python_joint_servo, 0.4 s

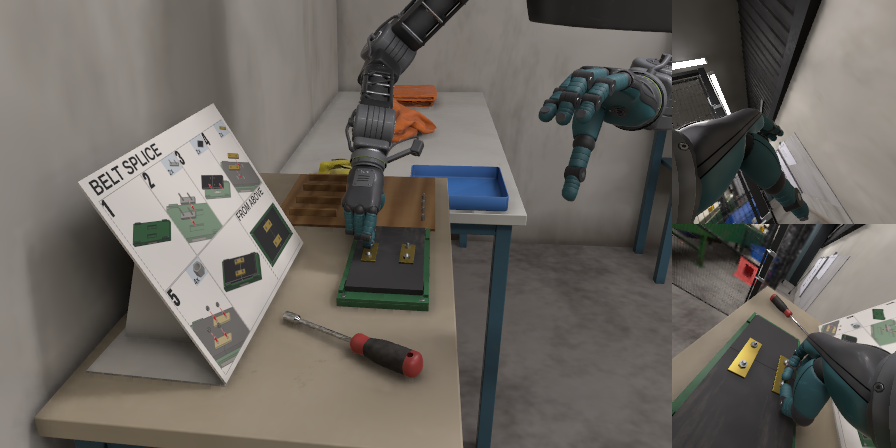R joints 28 40 -63 99 34 -39 15, 483 -87 22, 5 7 -100, 74 67 8, 0, tips 14 35 106, 19 55 108, 7 45 63, -10 43 56. L joints -10 45 -14 130 -44 -52 78, 539 324 299, 79 22 -57, -55 -15 -82, 96, tips 15 12 123, 21 -106 124, 4 -106 125, -13 -107 122. Torso joints 551. Base. Camera 1045 698 479, -49 -78 -39, -84 54 -2
right.servo_j([0.489, 0.701, -1.093, 1.735, 0.596, -0.677, 0.264])
right.gripper.move(0.000)
right.move_thumb(0.014, 0.035, 0.106)
right.move_index(0.019, 0.055, 0.108)
right.move_middle(0.007, 0.045, 0.063)
right.move_ring(-0.010, 0.043, 0.056)
left.servo_j([-0.166, 0.790, -0.248, 2.263, -0.764, -0.914, 1.357])
left.gripper.move(0.096)
left.move_thumb(0.015, 0.012, 0.123)
left.move_index(0.021, -0.106, 0.124)
left.move_middle(0.004, -0.106, 0.125)
left.move_ring(-0.013, -0.107, 0.122)
torso.move(0.551)
base.move(0.000, 0.000, 0.000)

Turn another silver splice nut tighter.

right.servo_j([0.317, 0.599, -0.933, 1.788, 0.224, -0.866, 0.662])
right.move_thumb(0.020, 0.055, 0.094)
right.move_index(0.023, 0.037, 0.095)
right.move_middle(0.007, 0.044, 0.063)
right.move_ring(-0.010, 0.042, 0.056)
left.servo_j([-0.166, 0.789, -0.249, 2.263, -0.765, -0.914, 1.357])
